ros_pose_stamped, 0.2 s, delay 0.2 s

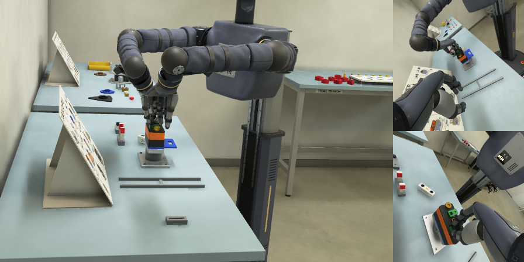R 442 7 1010, 0 0 -100, -98 -19 0, 11, tips 14 34 125, 24 58 126, 6 61 126, -10 40 66, -22 39 60. L 581 292 1088, 0 0 -100, 34 94 0, 26, tips 14 -26 124, 24 -67 125, 6 -67 125, -10 -40 66, -22 -39 60. Base. Camera 1465 1550 1490, -60 -76 -27, -79 60 8
right_pose: {position: {x: 0.4424, y: 0.0067, z: 1.0100}, orientation: {x: 0.773, y: -0.635, z: -0.001, w: 0.001}}
right_gripper: {position: 0.0107}
right_thumb: {thumb_x: 0.0145, thumb_y: 0.0338, thumb_z: 0.1252}
right_index: {index_x: 0.0241, index_y: 0.0577, index_z: 0.1260}
right_middle: {middle_x: 0.0065, middle_y: 0.0613, middle_z: 0.1255}
right_ring: {ring_x: -0.0101, ring_y: 0.0403, ring_z: 0.0660}
right_little: {little_x: -0.0215, little_y: 0.0387, little_z: 0.0597}
left_pose: {position: {x: 0.5814, y: 0.2915, z: 1.0876}, orientation: {x: 0.174, y: 0.985, z: -0.001, w: 0.002}}
left_gripper: {position: 0.0261}
left_thumb: {thumb_x: 0.0144, thumb_y: -0.0262, thumb_z: 0.1240}
left_index: {index_x: 0.0237, index_y: -0.0674, index_z: 0.1252}
left_middle: {middle_x: 0.0061, middle_y: -0.0673, middle_z: 0.1250}
left_ring: {ring_x: -0.0101, ring_y: -0.0400, ring_z: 0.0658}
left_little: {little_x: -0.0216, little_y: -0.0387, little_z: 0.0598}
base: {forward: 0.0000, left: 0.0000, turn_left: 0.000}

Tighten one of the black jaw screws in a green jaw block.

right_pose: {position: {x: 0.4420, y: 0.0056, z: 1.0091}, orientation: {x: 0.454, y: -0.891, z: 0.000, w: -0.001}}
right_gripper: {position: 0.0000}
right_thumb: {thumb_x: 0.0167, thumb_y: 0.0490, thumb_z: 0.1206}
right_index: {index_x: 0.0229, index_y: 0.0518, index_z: 0.1236}
right_middle: {middle_x: 0.0057, middle_y: 0.0526, middle_z: 0.1227}
right_ring: {ring_x: -0.0100, ring_y: 0.0402, ring_z: 0.0613}
right_little: {little_x: -0.0203, little_y: 0.0392, little_z: 0.0556}
left_pose: {position: {x: 0.5816, y: 0.2908, z: 1.0877}, orientation: {x: 0.174, y: 0.985, z: 0.000, w: 0.001}}
left_gripper: {position: 0.0263}
left_thumb: {thumb_x: 0.0143, thumb_y: -0.0260, thumb_z: 0.1239}
left_index: {index_x: 0.0237, index_y: -0.0673, index_z: 0.1252}
left_middle: {middle_x: 0.0060, middle_y: -0.0668, middle_z: 0.1252}
left_ring: {ring_x: -0.0102, ring_y: -0.0399, ring_z: 0.0658}
left_little: {little_x: -0.0214, little_y: -0.0387, little_z: 0.0598}
